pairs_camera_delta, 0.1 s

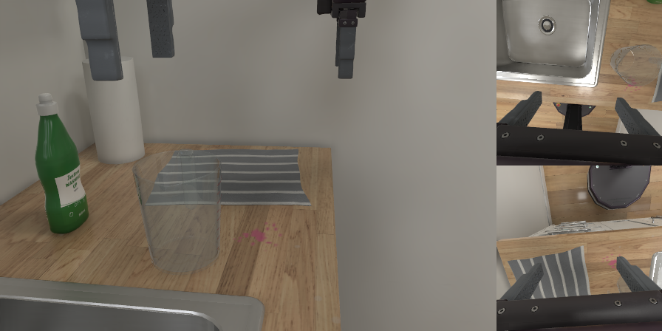R 152 -162 696, 2 93 36, -15 36 -92, 110. L -92 -95 366, 3 93 37, 16 -37 92, 110. Camera 360, -3 -93 -37

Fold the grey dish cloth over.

R: position x=+3 y=+1 z=+11 rotation rx=-0.5 ry=-2.6 rz=+1.2 | L: position x=+0 y=+0 z=+1 rotation rx=+0.1 ry=+0.0 rz=+0.1
